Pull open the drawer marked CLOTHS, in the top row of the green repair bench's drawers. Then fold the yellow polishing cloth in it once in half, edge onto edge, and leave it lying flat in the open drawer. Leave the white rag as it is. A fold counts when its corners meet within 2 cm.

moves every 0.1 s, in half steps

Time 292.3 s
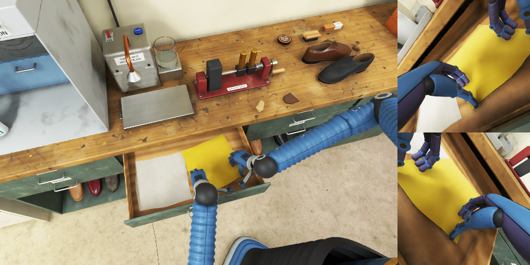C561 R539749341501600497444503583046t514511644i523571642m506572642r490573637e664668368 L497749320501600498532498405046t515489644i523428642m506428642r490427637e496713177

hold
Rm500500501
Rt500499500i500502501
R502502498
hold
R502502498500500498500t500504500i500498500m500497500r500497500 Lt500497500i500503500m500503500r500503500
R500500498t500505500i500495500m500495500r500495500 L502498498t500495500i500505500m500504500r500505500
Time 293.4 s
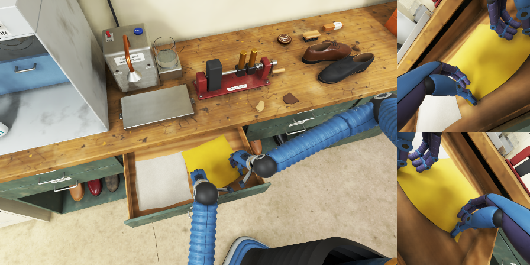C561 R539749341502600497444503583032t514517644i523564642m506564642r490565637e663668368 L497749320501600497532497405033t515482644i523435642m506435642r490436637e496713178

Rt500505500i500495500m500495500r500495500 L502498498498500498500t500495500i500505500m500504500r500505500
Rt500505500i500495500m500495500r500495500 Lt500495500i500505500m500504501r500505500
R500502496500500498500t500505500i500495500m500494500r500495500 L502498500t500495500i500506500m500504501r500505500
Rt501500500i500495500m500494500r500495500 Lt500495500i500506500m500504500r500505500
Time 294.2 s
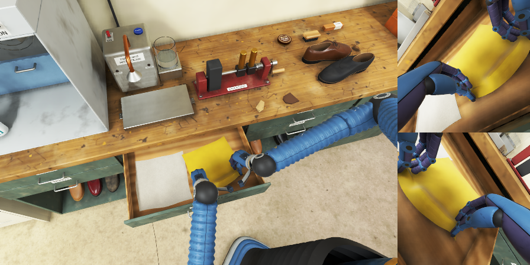C561 R538749341502600496445505583019t515518644i523552643m506552642r490552638e663668368 L497749321502600496532496405012t515474644i524447643m506446642r490448637e496712178

R502492498i500494500m500495500r500495500 L500490498t500495500i499507500m500505500r500505500
R502484498i500494500m500494500r500495500 L500480498t500495500i500506500m500505500r500505500
R500472498500498500500i499493499m500495500r500495500 L502470498t500495500i500506500m500505500r500505500
R500460498i499493499m500495500r500495500 L502460498i500507499m500505500r500505500
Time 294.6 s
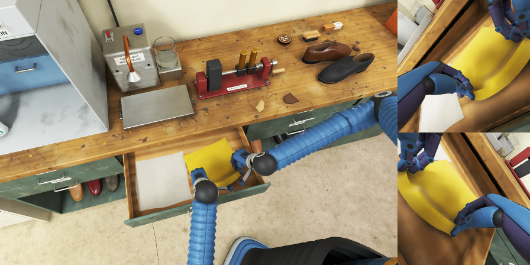C561 R539745341503600496444505583012t515518644i523545643m506546642r490546638e663667369 L497745320502600496532496405003t515471644i524453643m506452642r490455638e495712179

R500456496500500500500t500501500i499498499m500499499r500495500 L500458498t500496499m500505500r500504500
R500462496t500507501i499497499m500499499e498480514 L500462498t500501500m500506500
R500474498t500513500i499496497m500498498e498486510 L500474498t500498500m500501499
Rt500515500i498494497m500496498 Lt500492500i497507497m500502498
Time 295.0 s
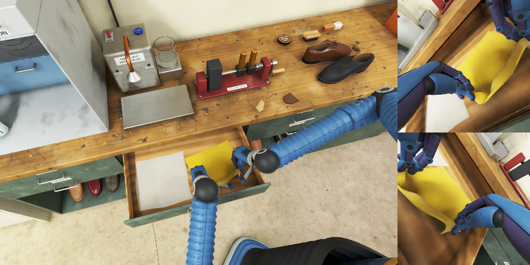C561 R538739341502600496444505583005t515523645i523543642m506544641r490542638e663663371 L497739321502600496532496405002t515472644i524455643m506456643r490458637e494711180

Ri498493497 Lt501485499i497509496m500502497
Rt501512500i498492497m500496499 Lt501484499i497510495m500504498
Rt501512500
Ri498492497m499496499
Rt501513500m499496499
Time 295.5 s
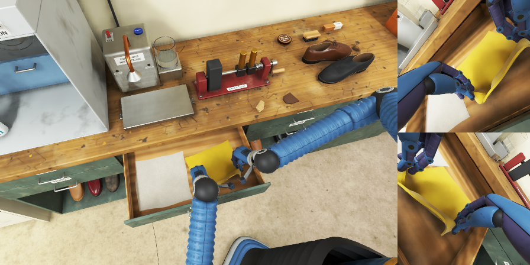C561 R539739340503600496444505583003t515525645i523542642m506542641r490542638e663664371 L497739321502600496532496405000t514471644i525456643m506456642r490458637e494711180

hold
Lt501485499
Ri498492496m500496498
hold
R502492496498500500500 L500492498498502500500
R504470490494506498500 L498468496494506498500
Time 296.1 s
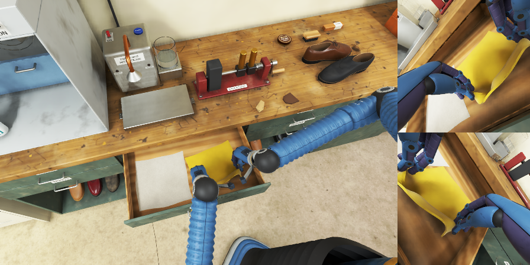C561 R539738340503600494444506583002t515525645i524542642m506541642r490542638e663663371 L497738320502600495531494405000t514471644i525456643m506456642r490458637e494711180

R506442480488510496500 L496442494488510496500
R507420472482514492500 L494418490482514494500e453460541
R509410468480516492500 L492408488480516492500
R509406466480514492500 L492406488480516492500
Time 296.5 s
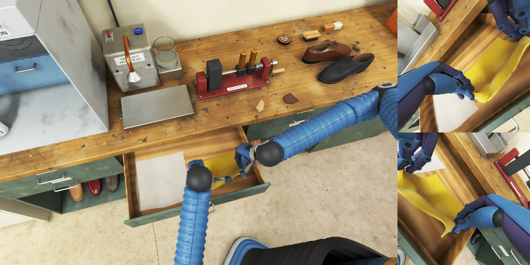C561 R540722334506598482454519587002t514525645i524542642m506541642r490541638e662661373 L496722318505598483521482404000t514470644i525456643m506457641r490458637e485704187

R509408468482512492500e484480518 L496410484480514492500e459456545
R509414470484510492500 L498414482482510494500t502485499e439440537
R507418470486508494500 L498418480486508496500e419422526
R505422470486504496500 L498422478486506496500e414410518
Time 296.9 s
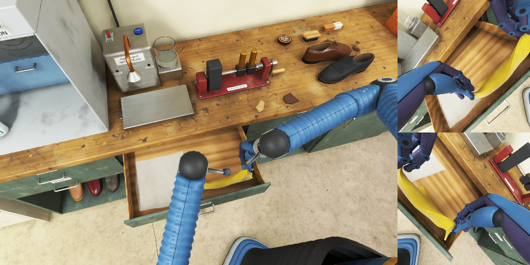C561 R542705327508595470461530587002t514525645i524542642m506541642r490541638e658657376 L496705314507595471513470405000t514470644i525456643m506457641r490458637e473692194

R505432474488504496500 L498432478488504496500e424412516
R500470490496502498500 L498470494496502498500t502485499m500502499e458448509
R496512508504500500500 L496514510504500500500e492490502
R493536526510500502500 L493534526508500500500
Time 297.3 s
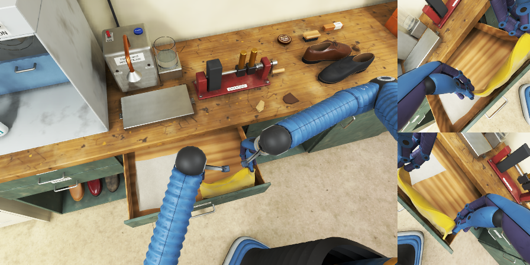C561 R542702327509595469462532587002t514525645i524542642m506541642r490541638e656657377 L495702314507595469511469406000t514469644i525455643m506459640r490458637e463681195

R491538538512500502500 L489536538512500502500
R489534546514500504500 L487534546516500504500
R487530548516500504500 L487532548518500504500
R487530550518500504500 L485530550518500504500
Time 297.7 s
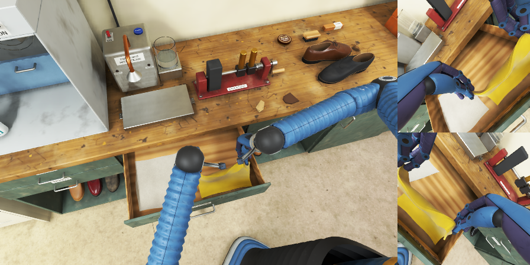C561 R539710338507598479461522590002t514525645i524542642m506541642r490541638e658656377 L492710325505598479512479403000t514469644i525455643m506459640r490458637e466684196

R485532548518500504500 L485532548518500504500
R487536546518500506500 L487536546518500506500
R489540542518500506500 L487540542518498506500
R491546536518500506500 L489546536518498504500
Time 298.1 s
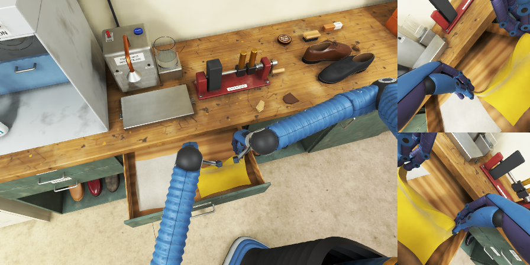C561 R536719349503600491461509592002t514525645i524542642m506541642r490541638e659657376 L489718336502600491513491401000t514468644i525455643m506459640r490458637e470687198

R491552530518500504500 L491552530520500504500i495511495
R493552526518500504500 L493552528520500506500
R494548524518500506500 L493550526518500506500
R494544524518500506500e498516490 L493544526518500504500
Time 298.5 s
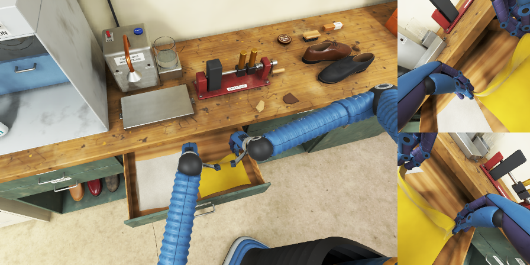C561 R534729355500600502461498592001t514525645i524542642m506541642r490541638e660662373 L487728342499600502513502401000t513468644i524454644m506459640r490458637e475692197

R494540524516500504500t501513499 L494542524518500504500
R496536522514500504500 L494536520516500504500
R496528516512500504500 L496530516512500504500e514512500
R498516508508500502500t501513500 L498514508508500502500
